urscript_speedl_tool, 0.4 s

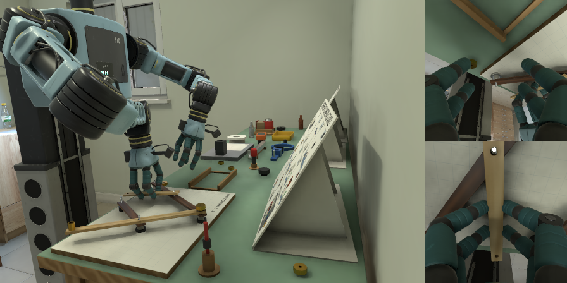R -192 299 804, 7 100 0, -25 1 -97, 12, tips 19 -15 129, 19 13 129, -19 14 130, -19 -14 130. L -104 248 936, -35 93 -12, 34 0 -94, 60, tips 19 38 131, 19 -38 131, -19 -37 132, -19 38 131. Base. Camera 326, -1 20 98, 100 5 0

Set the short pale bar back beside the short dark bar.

speedl(in_tool([0.001, 0.006, -0.013, -0.08, -0.17, -0.08]), a=5) # right
rq_move(255) # right
set_thumb([0.000, 0.000, 0.000]) # right
set_index([0.000, 0.000, 0.000]) # right
set_middle([0.000, 0.000, 0.000]) # right
set_ring([0.000, 0.000, 0.000]) # right
speedl(in_tool([0.000, 0.000, 0.000, 0.00, 0.00, 0.00]), a=5) # left
rq_move(118) # left
set_thumb([0.000, 0.000, 0.000]) # left
set_index([0.000, 0.000, 0.000]) # left
set_middle([0.000, 0.000, 0.000]) # left
set_ring([0.000, 0.000, 0.000]) # left
set_base([0.000, 0.000, 0.000])
